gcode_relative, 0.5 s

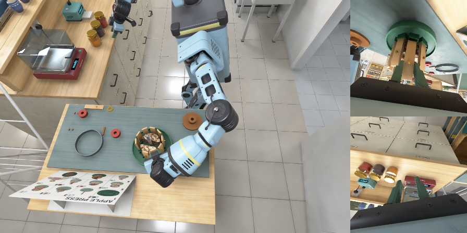R 510 -99 242, 53 -12 -84, -19 95 -26, 34. L 235 628 151, 26 -61 -74, 92 40 0, 27. Base. Camera 102 893 1051, 4 -45 -89, -100 0 -4

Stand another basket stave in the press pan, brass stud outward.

T2 G91 G1 X2.1 Y-1.4 Z-5.4 A0.0 B-0.3 C0.0 S0.0
